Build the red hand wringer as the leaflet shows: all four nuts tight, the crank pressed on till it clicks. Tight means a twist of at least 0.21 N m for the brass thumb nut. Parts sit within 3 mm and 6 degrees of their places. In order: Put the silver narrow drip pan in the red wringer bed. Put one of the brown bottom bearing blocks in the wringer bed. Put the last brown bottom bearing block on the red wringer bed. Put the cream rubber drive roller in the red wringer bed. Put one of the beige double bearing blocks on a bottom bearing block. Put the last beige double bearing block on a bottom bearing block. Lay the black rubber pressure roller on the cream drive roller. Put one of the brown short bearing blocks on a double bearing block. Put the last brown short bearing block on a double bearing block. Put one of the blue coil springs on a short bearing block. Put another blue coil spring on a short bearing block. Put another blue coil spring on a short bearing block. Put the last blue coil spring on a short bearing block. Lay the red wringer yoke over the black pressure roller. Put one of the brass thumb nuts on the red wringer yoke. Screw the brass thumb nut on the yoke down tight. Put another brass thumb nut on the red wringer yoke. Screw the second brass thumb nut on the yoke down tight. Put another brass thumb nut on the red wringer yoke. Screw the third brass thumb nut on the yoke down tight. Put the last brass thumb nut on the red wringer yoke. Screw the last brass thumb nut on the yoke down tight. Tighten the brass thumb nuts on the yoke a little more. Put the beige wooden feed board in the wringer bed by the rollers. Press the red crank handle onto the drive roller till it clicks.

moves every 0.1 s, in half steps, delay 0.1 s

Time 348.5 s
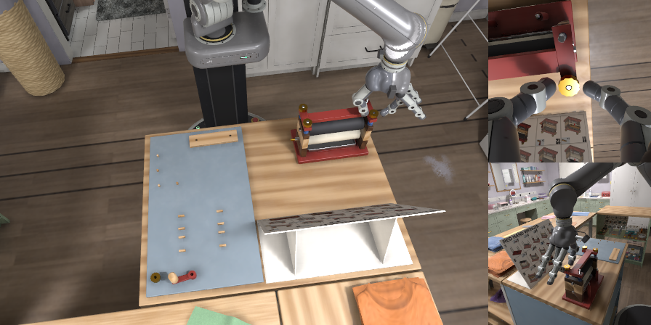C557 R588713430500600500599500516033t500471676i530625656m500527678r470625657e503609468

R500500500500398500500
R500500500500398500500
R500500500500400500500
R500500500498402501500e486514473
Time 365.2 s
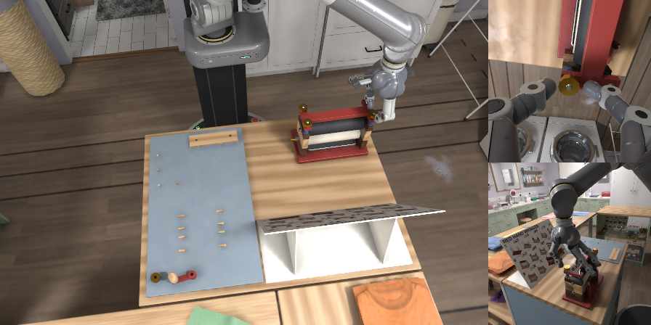C557 R588714431500600499480501598034t500471676i530624657m500528678r470622659e500611463

Rm500496500
Rt500503500m500496500
Rt500505498i500498502m500492497r500498502
Rt500513495i500495505m500480492r500493506
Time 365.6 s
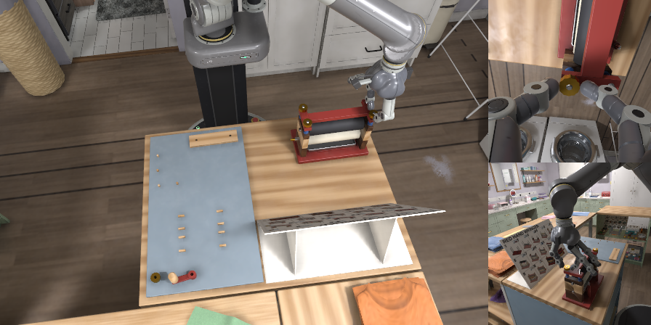C557 R588714431500600499480501598025t500475676i530624657m500523678r470624657e500611463

R501500502500510500500t500519492i500493506m500472487
R500498500500548500500i500492506m500473488r500492506
R500498500500586500500t500520492i500492506m500471487r500492506
R502500499500600500500i500492506r500492506
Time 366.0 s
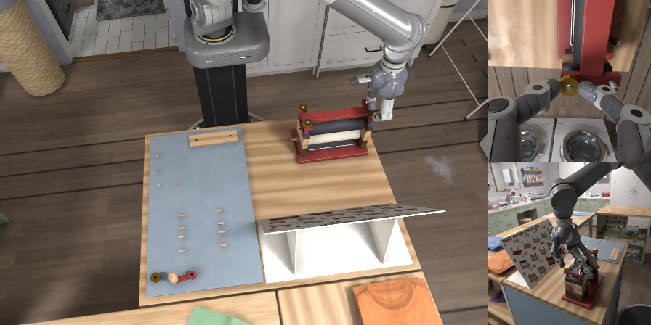C557 R588714431500600499497501600020t500477675i530617663m500520676r470617663e501611464

R502500499500602500500i500492505m500472488r500492505
R502500499500602500500i500492505m500473488r500492505
R502500499499602498500t500518493i500492505r500492505
R502500499499602498500i500492505m500474489r500492505
